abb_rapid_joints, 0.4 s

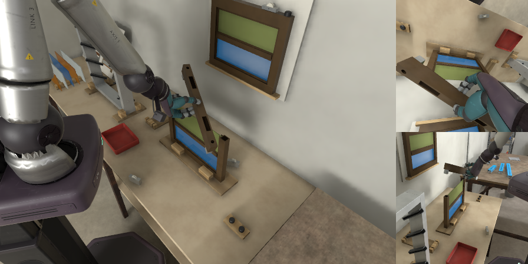R joints -49 20 -20 137 -27 -18 -120, 437 203 343, 93 24 -28, -35 30 -89, 33, tips 16 23 124, 24 71 125, 6 73 126, -10 43 56, -22 42 51. Torso joints 820. Camera 316 -446 845, 15 72 -68, 98 -20 0
MoveAbsJ [-49.4,19.9,-20.2,136.8,-26.9,-18.4,-119.7], vmax, fine, tool0;
g_MoveTo 33.5;
Set_thumb [15.7,23.1,124.2];
Set_index [23.8,70.6,125.4];
Set_middle [5.8,72.6,126.0];
Set_ring [-10.5,43.4,56.0];
Set_little [-21.7,41.8,50.9];
Set_torso [820.3];

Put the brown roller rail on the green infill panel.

MoveAbsJ [-61.7,23.9,-24.9,133.6,-24.5,-18.7,-133.1], vmax, fine, tool0;
g_MoveTo 18.9;
Set_thumb [16.8,48.1,117.2];
Set_index [22.5,57.1,121.5];
Set_middle [5.0,55.6,119.0];
Set_ring [-10.7,43.7,55.8];
Set_little [-21.5,41.9,51.2];
